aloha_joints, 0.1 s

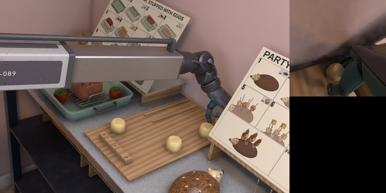R joints 3 82 318 -32 -60 55, 918 -121 38, -4 -3 -100, 66 -75 0, 58, tips 15 11 122, 24 84 123, 6 84 123, -9 31 78, -18 32 70. Torso joints 704. Base. Camera 82 -802 731, 51 69 -52, 84 -53 12
[0.052, 1.439, 0.318, -0.554, -1.053, 0.963, 0.62, 0.015, 0.011, 0.122, 0.024, 0.084, 0.123, 0.006, 0.084, 0.123, -0.009, 0.031, 0.078, -0.018, 0.032, 0.070, 0.704, 0.000, 0.000, 0.000]

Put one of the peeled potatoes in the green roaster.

[0.052, 1.435, 0.318, -0.555, -1.050, 0.965, 0.63, 0.015, 0.011, 0.122, 0.024, 0.084, 0.123, 0.006, 0.085, 0.123, -0.009, 0.031, 0.077, -0.018, 0.032, 0.071, 0.704, 0.000, 0.000, 0.000]
